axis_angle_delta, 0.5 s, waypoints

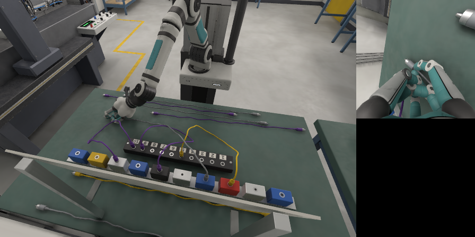R 582 -349 12, 12 -73 -67, 49 63 -60, 21, tips 0 23 109, 8 -4 144, -16 -18 82, -6 6 144, -23 -8 146. Base. Camera 1047 88 619, -65 -15 -75, -22 97 0

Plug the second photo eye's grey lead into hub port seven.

position: 0.0 0.0 0.0; rotation: 0.98 0.07 -0.20 0.1; gripper: 1.9; thumb: 0.0 0.5 -0.9; index: -0.4 0.6 -0.4; middle: 0.3 0.1 1.1; ring: 0.6 -0.3 -0.4
